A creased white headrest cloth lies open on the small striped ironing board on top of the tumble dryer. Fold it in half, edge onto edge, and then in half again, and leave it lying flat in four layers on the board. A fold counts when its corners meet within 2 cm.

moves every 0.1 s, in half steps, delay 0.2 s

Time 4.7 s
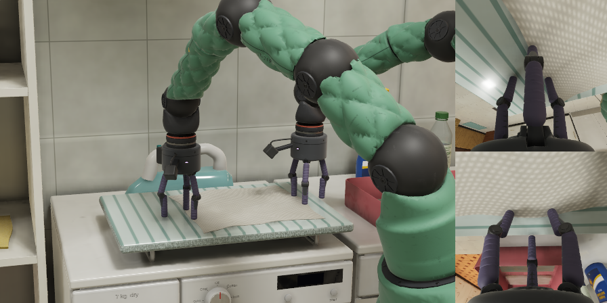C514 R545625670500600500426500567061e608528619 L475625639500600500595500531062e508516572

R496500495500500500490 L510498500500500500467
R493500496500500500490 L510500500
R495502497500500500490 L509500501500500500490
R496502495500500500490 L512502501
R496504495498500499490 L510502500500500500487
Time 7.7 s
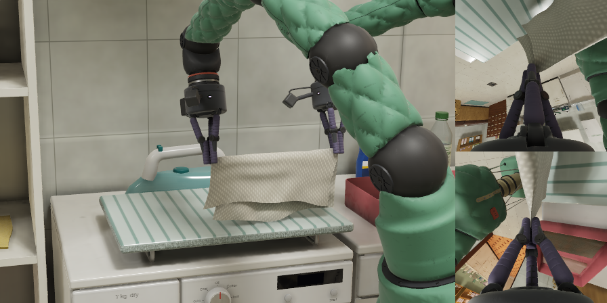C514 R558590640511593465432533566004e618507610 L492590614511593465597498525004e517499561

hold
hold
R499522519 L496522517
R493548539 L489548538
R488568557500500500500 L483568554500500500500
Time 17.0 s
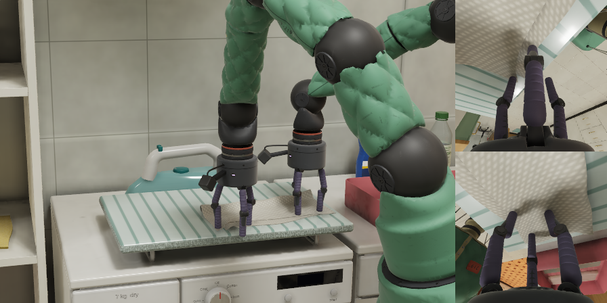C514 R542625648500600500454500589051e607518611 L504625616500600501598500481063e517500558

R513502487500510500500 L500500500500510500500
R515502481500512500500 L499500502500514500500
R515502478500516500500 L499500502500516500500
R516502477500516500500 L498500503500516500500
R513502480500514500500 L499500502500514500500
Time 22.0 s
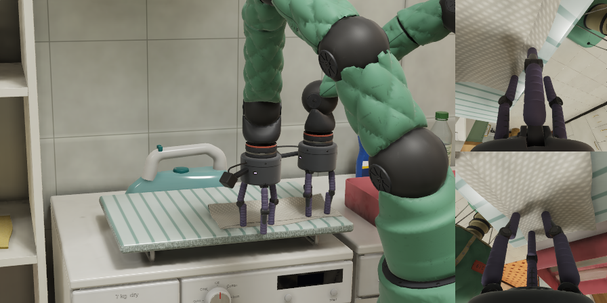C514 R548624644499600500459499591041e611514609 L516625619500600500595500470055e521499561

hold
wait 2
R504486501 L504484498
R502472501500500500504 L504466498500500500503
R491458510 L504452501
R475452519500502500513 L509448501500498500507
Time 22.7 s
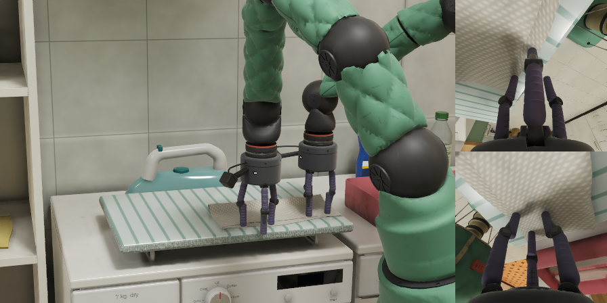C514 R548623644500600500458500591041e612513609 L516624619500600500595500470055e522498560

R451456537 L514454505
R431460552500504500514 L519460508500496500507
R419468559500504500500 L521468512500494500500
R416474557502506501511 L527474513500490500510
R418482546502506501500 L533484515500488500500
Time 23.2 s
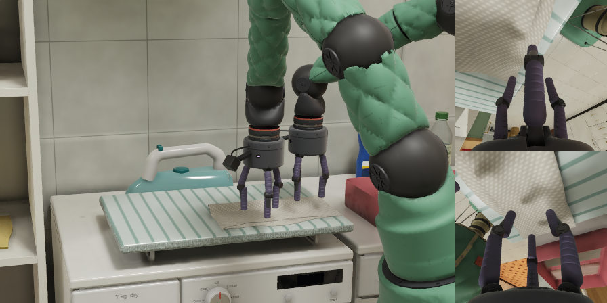C514 R539615651500600500459500591064e605518610 L518615620500600500596500471068e525494556

R422490537502506501511 L540490520500488500517
R423496528 L548498525500486500500
R431500521502504501500 L551500527500484500500
R452500511 L541502521
R478498504
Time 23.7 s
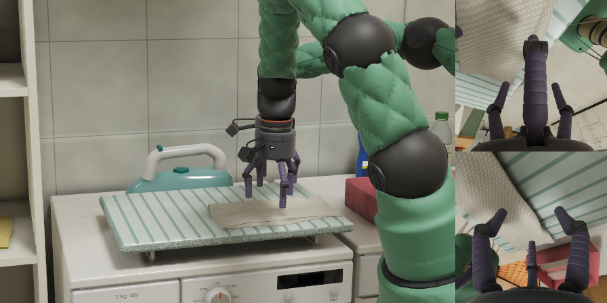C514 R521613660500600500463500593082e591537611 L526613625500600500598500480092e528494559

L510498500501498498500
L504496498
hold
hold
hold
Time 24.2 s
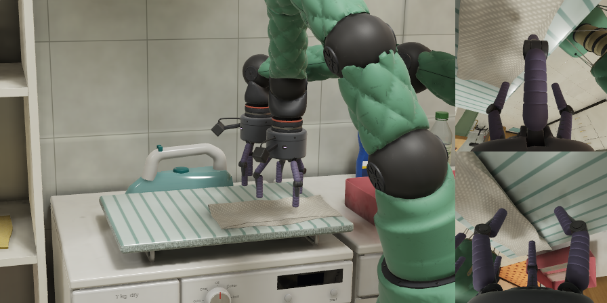C514 R516613662500600501464499593082e588542610 L529613627500600500599500484092e529494561

R504510498500500500505 L503508499
R506522499498498499508 L504520501499502502500
R506532499498496499500 L504530501
R506534499 L503532502
R506534499 L503530499
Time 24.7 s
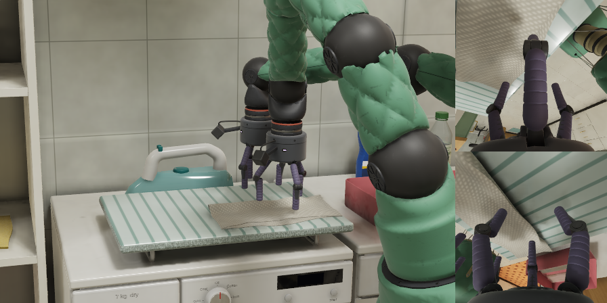C514 R517616662500600500463500593086e587545611 L530617627500600500599500483092e528496563

R507534497 L502532497
R504532498 L502532497
R504530498 L501532498
R504528498 L503528499
R504524498 L503524499
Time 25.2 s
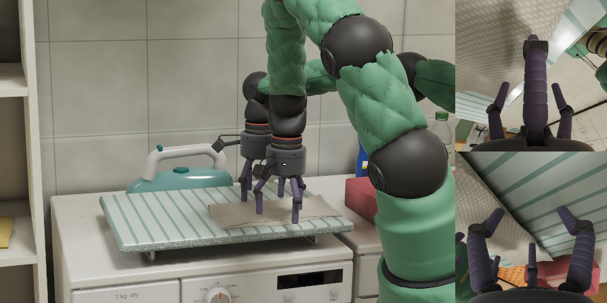C514 R517624662500600500462500593090e587548611 L530624627500600500599500483092e527499567

R504516498 L504516498
R504504498500500500489 L501506498500500500488
R503502495 L500502500
R506498492500500500477 L501498503498500499490
R507496490 L499496504
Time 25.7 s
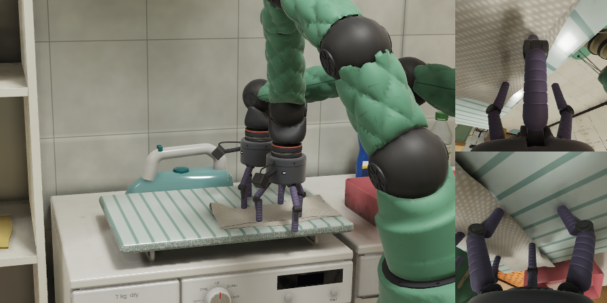C514 R517627662500600500462500593090e587550611 L530627627500600500599500483093e526501568

R508494488500500500466 L500494507
R508496488 L501494506499502502490
R505502489500500500477 L501496506499502502490
R505504489 L500496507500500500490
R505504489500500500483 L498494506500500500490
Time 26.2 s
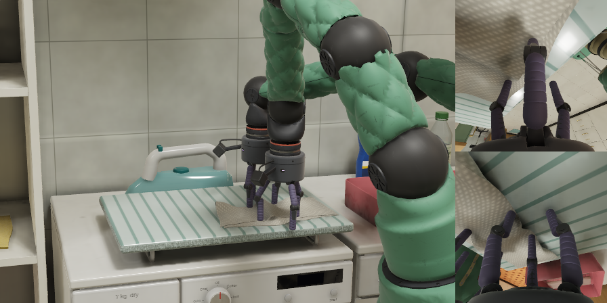C514 R517625661500600499463501593050e588546611 L529626629500600500598500483083e527501569

R506504487 L498494506502500501500
R506506487500498500484 L499496504502500501490
R506506487 L501498506503500502490
R506506487500500500484 L501500506503500502490
R508506488 L499502504503500502490
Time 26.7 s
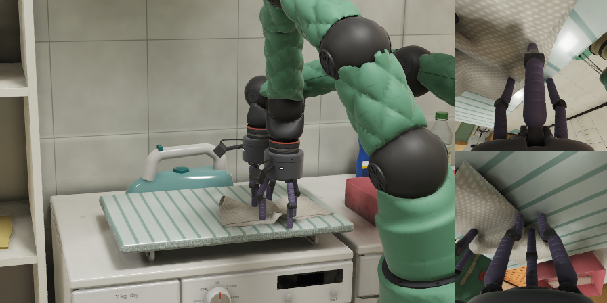C514 R518625659500600500462500592020e588543611 L528625631499600502599501483061e527501569

R507506490500500500485 L499504504502500501490
R507506490 L499506504502500501490
R505506489 L501508506502500501490
L501508503502500501490
L502508501500500500490
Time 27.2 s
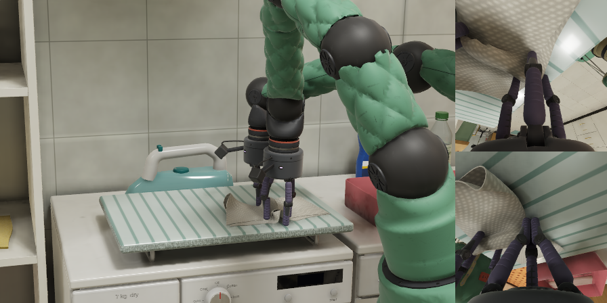C514 R519625658500600500462500593002e589541611 L528625632498600504598503483040e527501569

R503506495 L503508499500500500490
L502508497500500500490
L503508495500500500490
L504508493498500499490
L506508494498500499491
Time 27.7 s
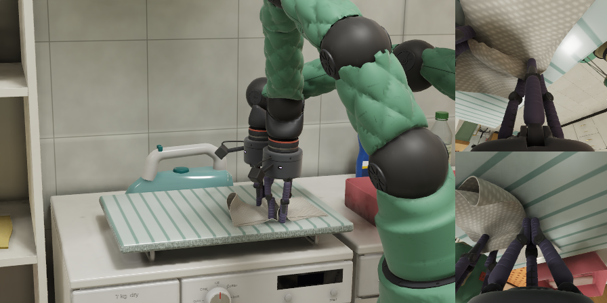C514 R519625657500600500462500593002e589541610 L527625633498600505598503483017e527501568

L506508494498500499493
L506508494498500499494
L506508494498500499494
hold
hold
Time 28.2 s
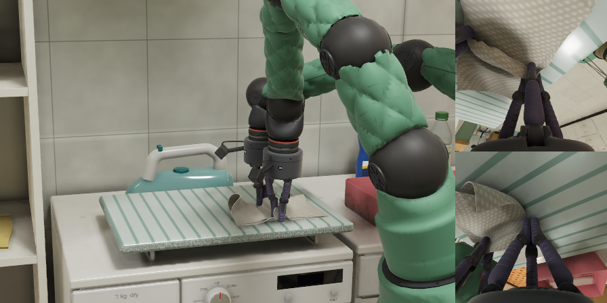C514 R519625657500600500462500593002e589541610 L527625633498600505599503483008e527501569

hold
R504502498500500500512 L505502496
R502500501500500500523 L505500496
R501498503 L505498496
R499496504500500500526
R501496503
R502496501
R504494498
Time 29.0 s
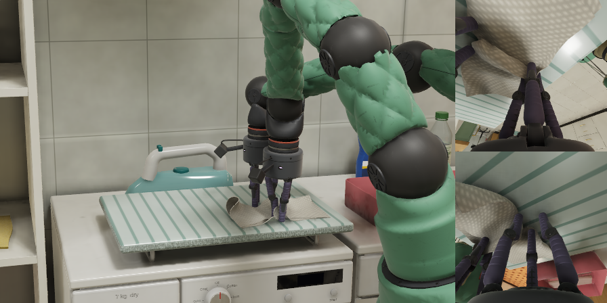C514 R518624658500600500462500593031e589542611 L528625632498600505599503483008e527501568

R504492493
R509490487
R510490482
R508492484
hold
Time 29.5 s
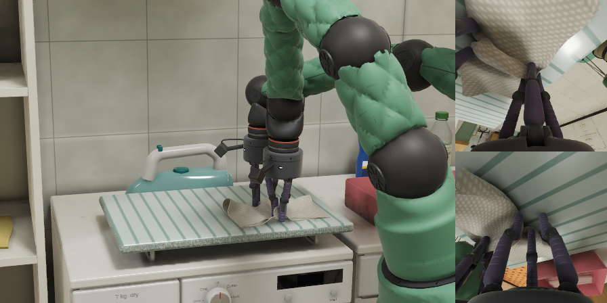C514 R519624657500600500462500593031e590540610 L528625632498600505599503483008e527501568

hold
hold
R503490499500500500506 L502498497502500501500
R503482499 L502498497505500503500
R506482492 L502498497508500503500
R507488483 L504498498508500503500
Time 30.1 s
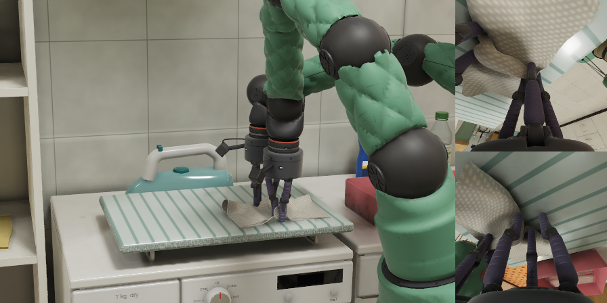C514 R519623656500600500462500593032e590538610 L528625632498600506599503483008e527500568

R507504483 L504498498506500502500
R505512489500500500491
R506514494
R506510494499500502482
R506504492
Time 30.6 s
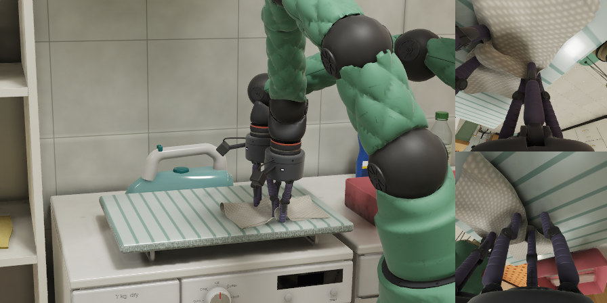C514 R520623654501600500462500593037e591536609 L528625632496599509598505483008e527500566

R506500492500500500476
R507502490
R507502490503500499495
R505502489502500501495e502488501
R505504489
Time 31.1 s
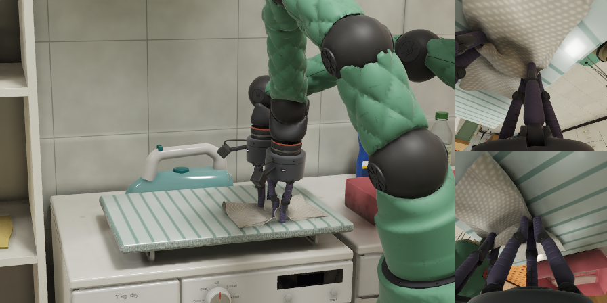C514 R520623653501600499463501593006e591536609 L528625632496599510598506483008e527499566

R505504489
hold
R506504492506498502490
hold
hold
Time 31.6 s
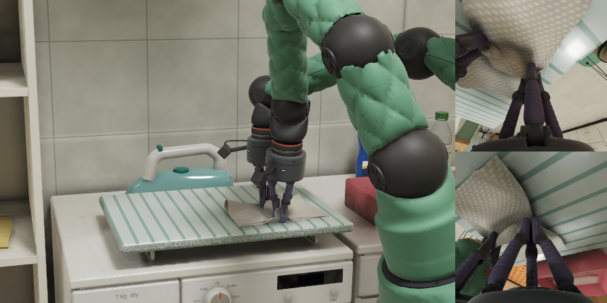C514 R521623653501600497463503593005e591535610 L528625632496599511598506483008e527499566

hold
R501498498500500500500 L501490498500500500500
R501490503496500499500 L501478496503500502500
R496464507493500503500 L500454493503500507500
R493438507492500509500 L498434492498498511500
R488416507491500520500 L493418496492498519500
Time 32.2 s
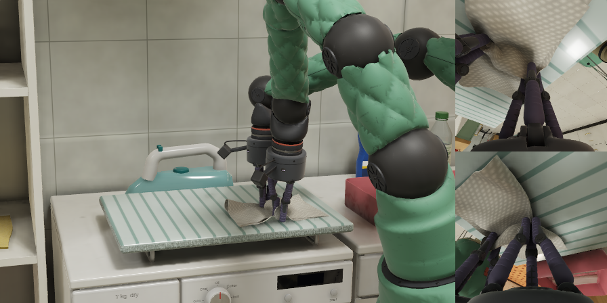C514 R520623653501600496462504593005e591536610 L528623631494599513598508483008e528498563

R485410504490500529500 L488412497489498527500
R481414504488502535500 L481414499486498534500
R475420505486502539500 L474420502486496539500
R471430504486502539500 L469430503486496539500
R468438505487502537500 L468440505487496537500
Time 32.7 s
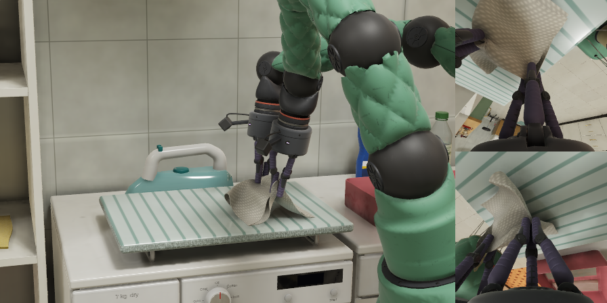C514 R517607654485598489462504592005e597527612 L525607631478597507596523483008e534492559

R464446503488502535500 L466448504486498534500
R462452503488502533500 L463452501488498533500
R462462503488500533500 L460460502489498531500
R461468505490500529500 L460468502490498529500
R472480503493500522500 L473480501494498520500
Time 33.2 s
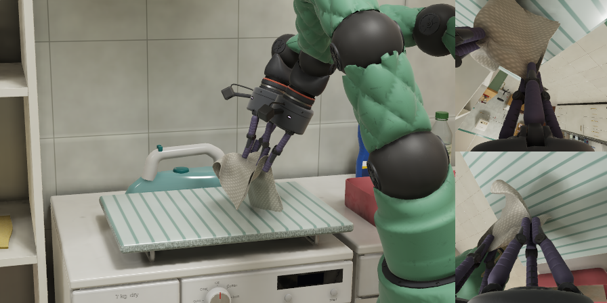C514 R509595655461590480462504592005e601525614 L517595632454589498587545482008e537491562

R486488500 L487488501
L498494499499500504500
hold
hold
hold
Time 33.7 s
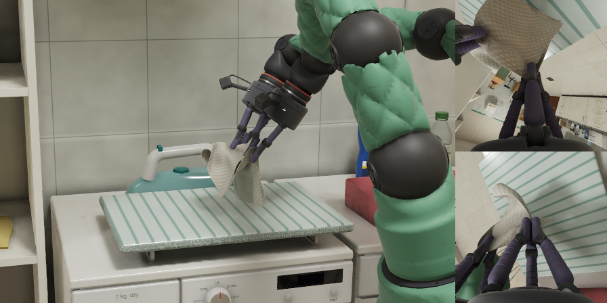C514 R504592655451584476461503592005e602526615 L513592632445583494582554481008e537492564

hold
hold
hold
hold
hold
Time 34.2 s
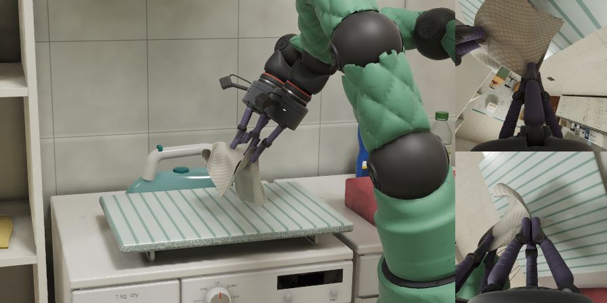C514 R504592655451584476461503592005e602526615 L513592632444583494582554481008e537492564

hold
hold
R504498498497502508500 L504498498496500509500
R506498499495502518500 L504500498493498517500
R507502500492502526500 L507502500490498525500
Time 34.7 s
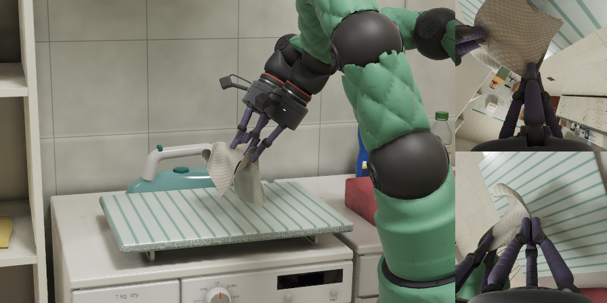C514 R504592655451584476461503592005e602526615 L513592632444583494582554481008e537492564

R507502500489500531500 L507502500490498529500
R507504500486500534500 L508504498489498534500
R507506500487502537500 L508506498489498538500
R515514503486502539500 L515514503488496540500
R526520508485502540500 L526520508486498542500
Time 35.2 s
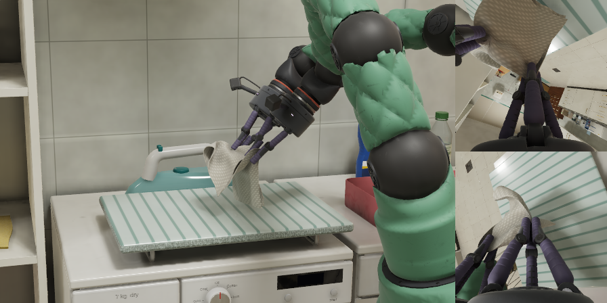C514 R505594656435571471461502592005e609525619 L513594633430570488571567478007e542497573

R537524513490502529500 L537522510490498529500
R545520516 L544522513
R548516515498500506500 L549518514498500506500
R552516513 L552518513
R550518515501500498500 L552520516500500500500
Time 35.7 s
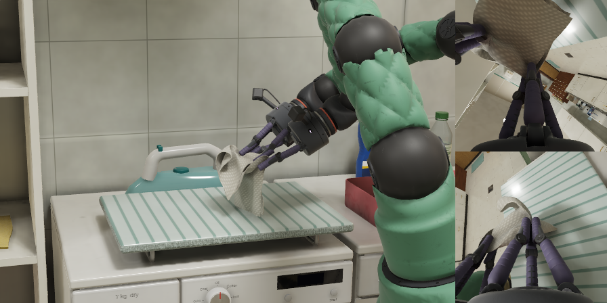C514 R511598658422553468462501593005e617527623 L519598635417552482555579473007e549506586

R550522515 L549522516501500496500
R548524515503500492500 L548524515503500492500
R543522515503500492500 L543522512504500491500
R530514509503500492500 L529516507
hold
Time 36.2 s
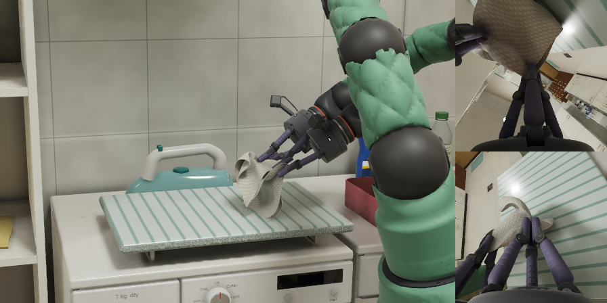C514 R521603661423555468462501592005e622527626 L530603638418554483557578474007e555510590

L506500499
hold
hold
hold
hold
R499498497
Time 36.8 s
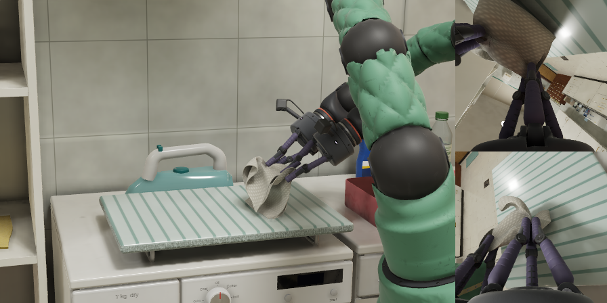C514 R524605662424557468462501592005e623527626 L532605639419556483559577474007e556510591

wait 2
R512508503502500494500 L515510503502500497500
R528520509505500486500 L529522507502500494500
R539530514507500483500 L540532512503502492500
R542534514508500481500 L542534514503502492500
R540532512507500483500 L540536512504502491500
R537532510507500483500 L539534510504500491500e518516524
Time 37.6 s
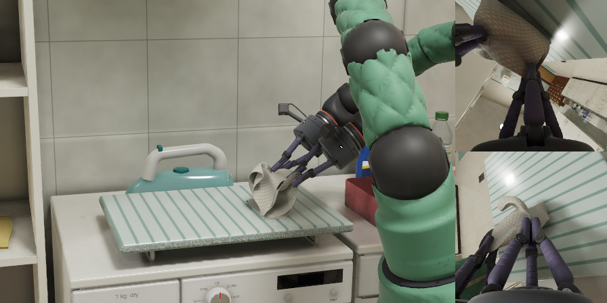C514 R529610664430564470462501592005e624527627 L537610641421559484561575475007e559513593

R537534510507500483500 L539534510503500488500
R535536509507500483500 L537534510503500488500
R535536509508500481500 L534536511505502486500
R530534509508500481500 L530534509505502486500
R523522506506500485500 L523524506505500489500
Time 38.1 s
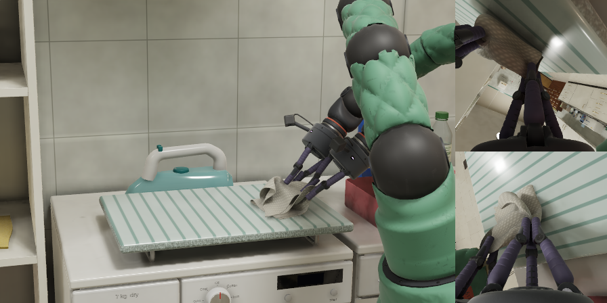C514 R537619667439575473462502592005e625527627 L546619644427567487568570477007e562516597

hold
hold
hold
hold
hold
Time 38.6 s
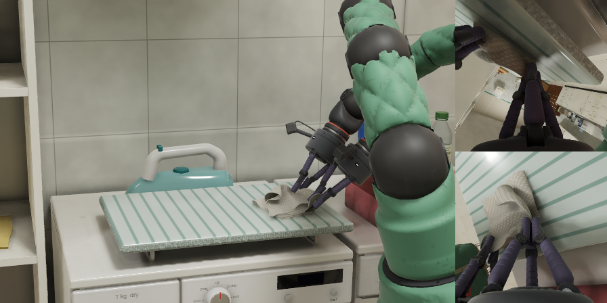C514 R539621668444579475462502592005e625528628 L548621645429569488570568478007e563517597

hold
L499498497
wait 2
R501496498500500500510
R501492498500500500517
R502490501
R502490501500500500521 L499498497499500502500
R502492504 L501496498498500503500
R504492505 L503498499497500508500
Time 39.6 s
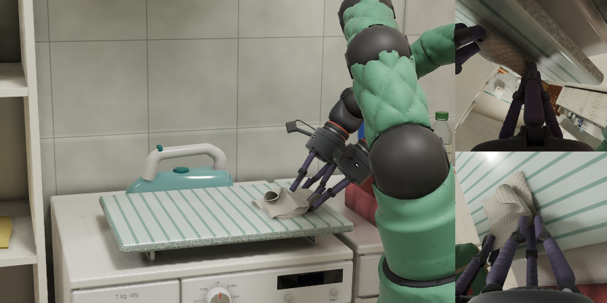C514 R539620668443578474462503592027e625527628 L548622645429569488570568478007e563517597

R505488511499500502500 L504498501497500512500
R509484516499500504504 L506500499496500517500
R512480522496500509500 L506500499494500520500
R515476527492498512500 L506502499493498522500
R517470528491498513500 L507502500492498523500
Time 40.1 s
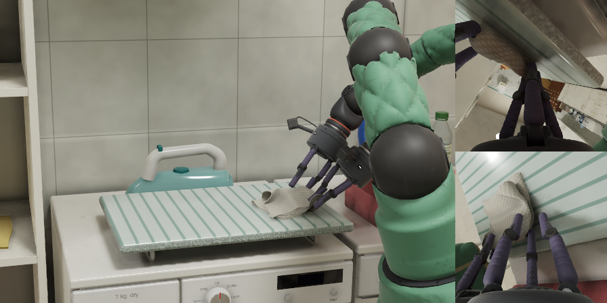C514 R541618671442577474462503592031e626528629 L548622645423562486564573476007e566521600

R518464531491498513505 L507502500493498522500
R519456530490498515500 L507502500493498522500
R519452530490498515500 L506502499495500518500
R515464520 L503502499495500514500
R506480509496500507500
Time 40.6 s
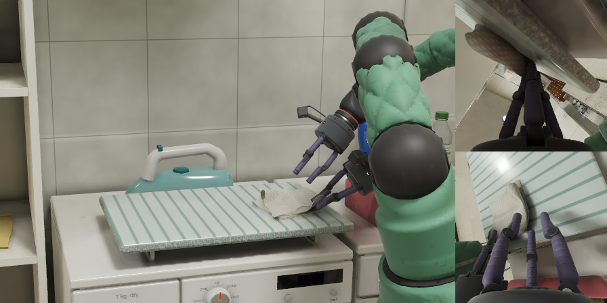C514 R544611678435569468460505592036e630532632 L550623646415549481552581472007e572529605

R502490501 L499498497
hold
hold
hold
L501494498502500501507
L501490498502500501515
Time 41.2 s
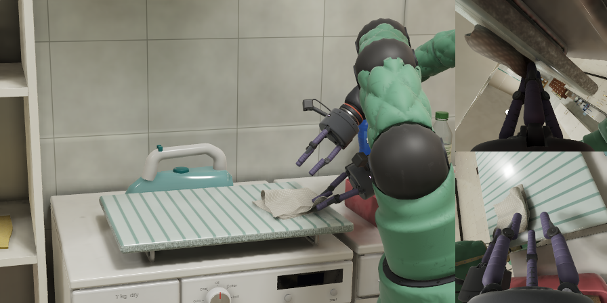C514 R545609680433566466460506591036e631532633 L550623646413546481550582471007e573531606

L505488496
L512486493500500500519
R501492498 L528486487
R503488499501500498505 L540482484501500498511
R506478502501500496500 L551476479501500496500
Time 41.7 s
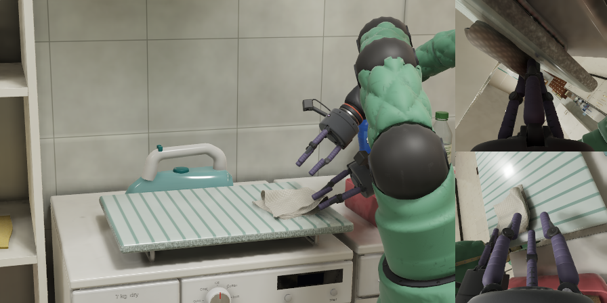C514 R545608680433566466460506591036e631532633 L553621645413546481549582472028e574529605

R509470504502500494510 L553464475501500491507
R508462506504500491500 L541450468504500483500
R510458507505500489515 L526436465505500475508
R508454506507500486500 L509424462507498464500
R509452504508500484505 L501418462509498458509
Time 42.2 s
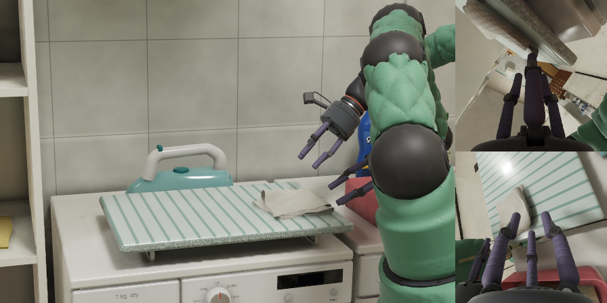C514 R547602681437571468460506592051e631529631 L562612639418555483557577473046e577519599

R509450504510500482500 L493416464510498453500
R511452502510500482505 L487418465510500453508
R511452502511500481500 L479420467510500453500
R509456501510500482500 L475426469509498458500
R506466499507500486500 L480446477506498470500
